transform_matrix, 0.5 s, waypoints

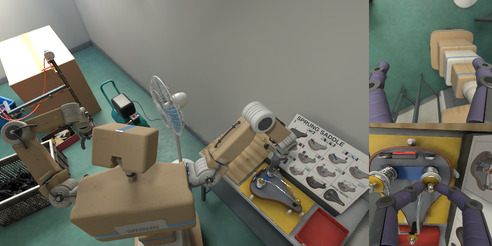R 117 -653 138, 0 0 -100, 53 -85 0, 17, tips 0 -17 147, 0 16 146. L 331 238 264, 0 0 -100, 0 -100 0, 126, tips 0 75 146, 0 -74 147. Base. Camera -374 -193 1203, 63 -3 -77, -13 -99 -7
right matrix: 0.847 0.531 -0.005 0.117 0.531 -0.847 0.002 -0.653 -0.003 -0.004 -1.000 0.138; gripper: 0.017; thumb: 0.000 -0.017 0.147; index: 0.000 0.016 0.146
left matrix: 1.000 0.000 -0.002 0.331 0.000 -1.000 0.002 0.238 -0.002 -0.002 -1.000 0.264; gripper: 0.126; thumb: 0.000 0.075 0.146; index: 0.000 -0.074 0.147
base: 0.000 0.000 0.000

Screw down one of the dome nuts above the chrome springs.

right matrix: 0.672 0.740 -0.002 0.117 0.740 -0.672 0.002 -0.652 0.000 -0.003 -1.000 0.139; gripper: 0.022; thumb: 0.000 -0.020 0.146; index: 0.000 0.020 0.147
left matrix: 1.000 0.000 -0.002 0.331 0.000 -1.000 0.001 0.238 -0.002 -0.001 -1.000 0.264
